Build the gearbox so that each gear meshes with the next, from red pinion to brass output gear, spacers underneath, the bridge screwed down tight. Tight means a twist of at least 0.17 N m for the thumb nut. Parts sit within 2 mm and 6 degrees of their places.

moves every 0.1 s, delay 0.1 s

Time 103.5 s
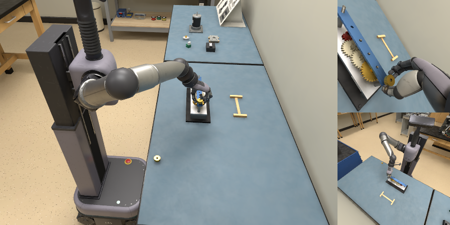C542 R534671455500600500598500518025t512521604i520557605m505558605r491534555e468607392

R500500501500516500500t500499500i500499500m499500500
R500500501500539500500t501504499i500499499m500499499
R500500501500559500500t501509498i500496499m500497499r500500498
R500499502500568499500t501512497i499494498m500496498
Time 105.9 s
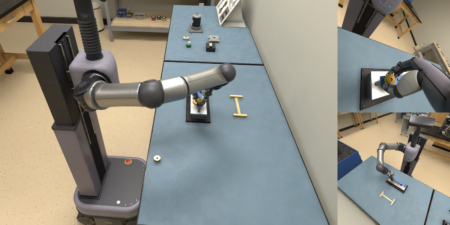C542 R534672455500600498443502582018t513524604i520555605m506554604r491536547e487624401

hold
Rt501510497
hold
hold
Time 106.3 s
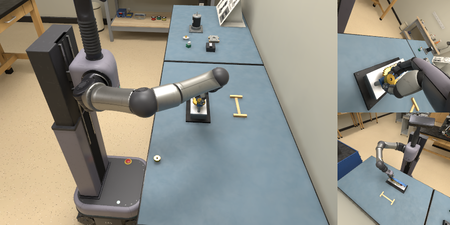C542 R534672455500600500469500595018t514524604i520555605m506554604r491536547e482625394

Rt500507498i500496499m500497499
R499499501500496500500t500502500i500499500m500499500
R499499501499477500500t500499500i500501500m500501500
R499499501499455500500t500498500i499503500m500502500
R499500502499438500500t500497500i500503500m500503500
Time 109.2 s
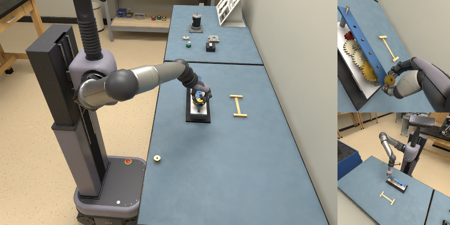C542 R534671455500600500598500520022t513521604i520556605m506556605r491534556e468607392

R500500500500533500500t501505499i499498499m500498499r500500499
R500500501500553500500t501510497i499496498m500497498r500500497
R500499501500566500500t501511497i499494498m499496498
R500499501499571499500t502512497i499493498m499495498
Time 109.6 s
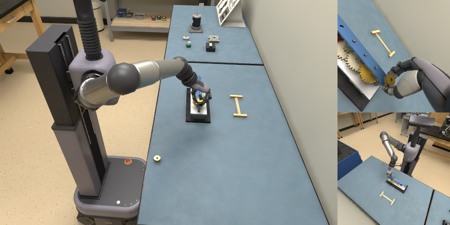C542 R534672455499600500600501491020t512522604i520554605m506555605r491534554e470603398

R500498501499572499500r500500498
R500498501499572499500m500496499r500500498
R500498501499572499500r500500498
R500499501499572499500r500500498
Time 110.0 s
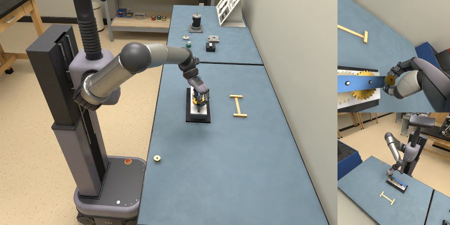C542 R534672455500600501561501421019t511522604i519553605m505554604r491534552e477599417

R500499502499572500500
R499499502500572500500r500501498
R499499502500572500500
R499499502500572500500
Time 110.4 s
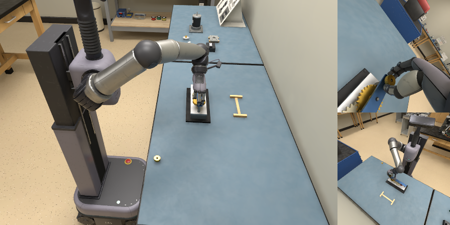C542 R535672455500600500482500402019t511523604i520554605m505555605r491534549e484605431

R499499502500572500500t504511498m500494498r500501498
R500499502500572500500
R500499501501572500500
R500499501501572500500e506516471
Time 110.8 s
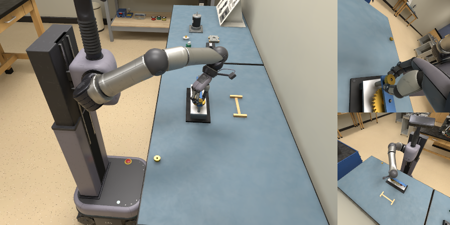C542 R534672455501600499415500448019t512524604i520555605m505555605r491535547e490614434

R500499501501572500500e502515454
R500499500501572501500e497516439
R500499500501572501500e490516430
R500499500501573500500e482516426
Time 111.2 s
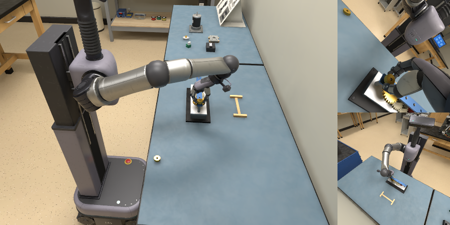C542 R534672455501600499404501528019t513523604i520555605m505554605r491536547e492619421

R500499500501573500500t501510497m500495498r500501500e475518427
R500498501502562500500
R500498501502540500500
hold
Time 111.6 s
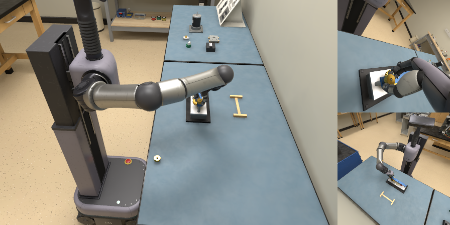C542 R534672455500600498454501589019t513523604i520555605m505554605r491536547e485624399

hold
R500498501501502499500t501507498i500495499m500497499
hold
Ri499495499
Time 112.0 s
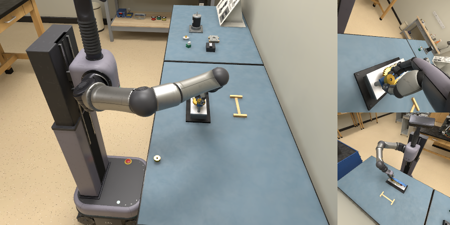C542 R534672455500600500469500595019t513523604i520555605m505554605r491537547e482624395

R499499501t500506499i499496499m500498499
Rt500502500i500498500m500499500
R499500501500497500500t500499500i500501500m500501500
R500500501499479500500t500498500i500502500m500502500
R500500501499457500500t500497500i500503500m500503500
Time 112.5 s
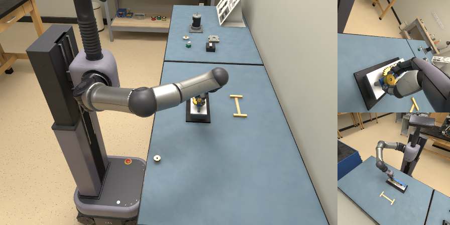C542 R534671455500600500469500595021t513522604i521555606m506555605r491537547e482624394

R500500502499439500500t500496500i500504500m500504500
R499500502500432501500t500497500
R499499502500433501500i500503500m500502500r500499502
R498499502500438501500m500501500r500499504e515500550
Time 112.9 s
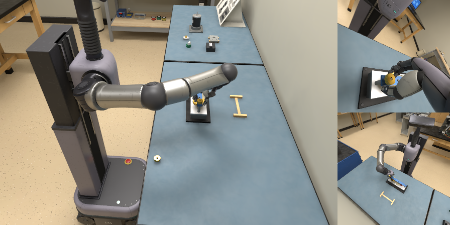C542 R535672455501600500421501562029t513518604i520560606m506559605r491537547e490627407

R498499502499440500500m500501500r500499504e506480552
R498499502499437500500r500499505e497467553
R499497501499433500500r500499504e492466545
R499497500499430500500r500499504
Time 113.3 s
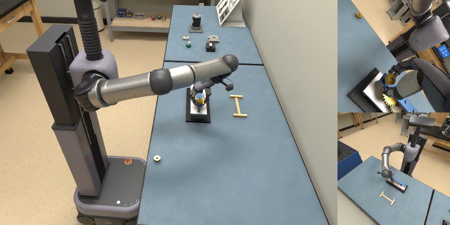C542 R535672455501600500400501494031t512518604i520561606m506561605r491535552e494623425

R499498499499429501500e486471518
R499498499499429500500e480464512
R499499500499428500500e477462504
R499498500499428501500i499500500
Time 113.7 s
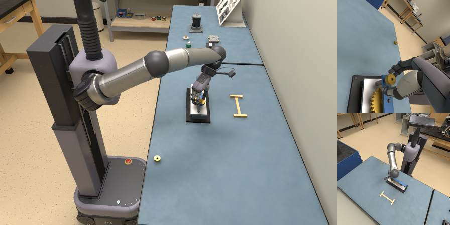C542 R535672455501600500437501423031t512518604i520561606m506561605r491534555e489613433

R499499500499428501500
R499499500500429501500
R499499501500429500500
R498499501500428500500
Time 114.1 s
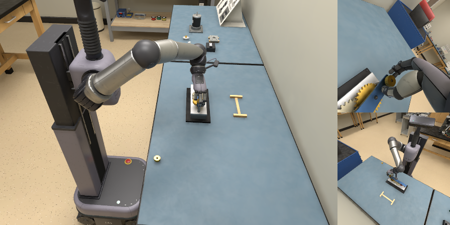C542 R535672455500600500515500401031t512518604i520562606m506561605r491534555e482602427

R498499501500428500500
R498499501500428500500e476502443
R499499501500429500500
R499500501500429500500
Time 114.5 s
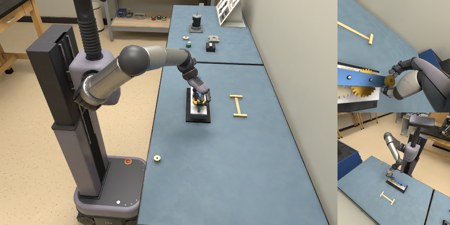C542 R535672455500600500584500445031t512518604i520562606m506561605r491534555e474600410

R499499501500437499500t500505500i500494500m500495500
R500499500500459499500
R500499501500480499500i500493499m500495500
Rt500501500m500496500
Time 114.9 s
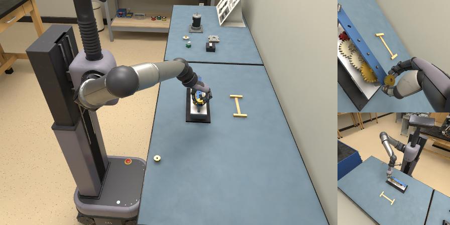C542 R534672455500600500599500515024t513521604i520557606m506557605r491534555e468606393

R500500502500507500500t500503499m500499499
R500500501500530500500t501508498i500497499m500498498r500500497
R500500501500551500500t501509498i500497499m500498499
R500499501500565500500t501509498i499496499m500496499
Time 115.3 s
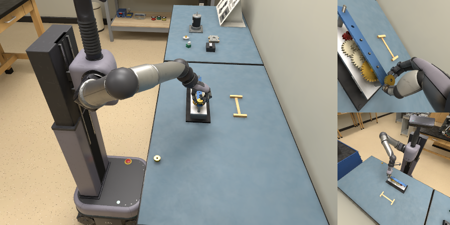C542 R534672455500600500599500515021t513521604i520554605m506555605r491534555e468605394

R500499501500571499500t502509498i499496499r500500498
R500499500499572499500t503510498i499495499m499495499r500500498
R500499501499572499500t503512497r500500498
R500499501499572500500r500500498
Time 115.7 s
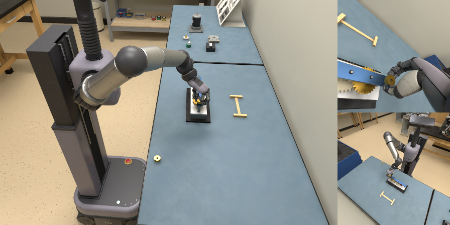C542 R534672455500600501578501437019t512523604i520553605m505554605r491534551e474599413

R499499501499572500500m500496498r500501498
R499499501499572500500
R499499501500572500500r500501498
R499499501500572500500
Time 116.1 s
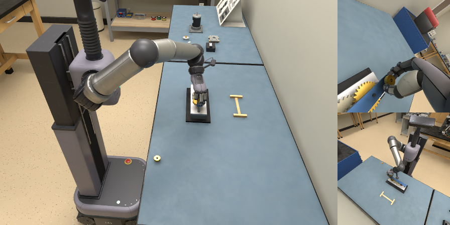C542 R534672455500600500505500400018t512523604i520553605m505554605r491535549e482603429

R500499501500572500500
R500499501500572500500
R500499502500572500500
R500499501500572500500t503510497i499493498r500501499
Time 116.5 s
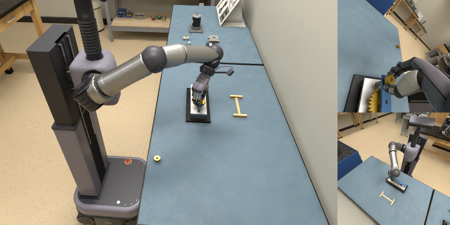C542 R534672455501600500429500430018t512524604i520554605m505555605r491535548e489612435

R500499501501572500500e507516471
R500499501501572500500e503515453
R500499501501572500500e498515439
R499499501501572500500e491516430
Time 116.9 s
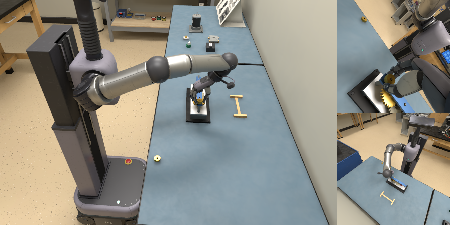C542 R534672455501600499400501505018t513524604i520555605m505555605r491536547e492618427

R499499501501572500500e483517426
R500499501501572500500e475518427
R500498501502564500500
R500498501502542500500
